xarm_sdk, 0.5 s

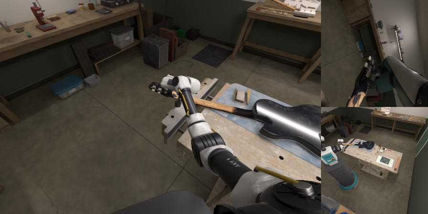R 697 -267 79, 58 -17 -80, 57 78 26, 7, tips 14 31 124, 15 62 126, 7 45 63, -10 43 57, -22 42 51. Base. Head -18 48. Camera 67 -28 662, 64 -20 -74, -31 -95 0
arm.set_servo_cartesian([697.3, -266.9, 79.4, 162.2, 33.1, 133.6])
arm.set_gripper_position(66)
arm.move_thumb(13.8, 30.9, 124.4)
arm.move_index(15.2, 62.1, 125.8)
arm.move_middle(6.9, 44.6, 63.5)
arm.move_ring(-9.8, 43.3, 56.6)
arm.move_little(-22.0, 42.1, 51.0)
base.move(0.0, 0.0, 0.0)
head.move(-17.9, 47.9)

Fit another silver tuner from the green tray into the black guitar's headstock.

arm.set_servo_cartesian([695.9, -265.6, 77.6, 159.1, 36.1, 130.8])
arm.set_gripper_position(0)
arm.move_thumb(16.7, 47.1, 119.1)
arm.move_index(18.4, 44.8, 120.3)
arm.move_middle(6.8, 44.7, 63.3)
arm.move_ring(-9.8, 43.3, 55.6)
arm.move_little(-21.6, 42.1, 51.0)
base.move(0.0, 0.1, 0.0)
